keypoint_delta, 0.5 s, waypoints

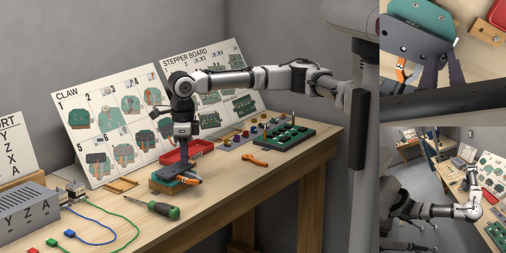R -37 722 1674, 0 100 0, 4 0 100, 17. Camera 796, -1 35 94, 100 3 0

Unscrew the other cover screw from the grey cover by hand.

R500500501466500523533500473
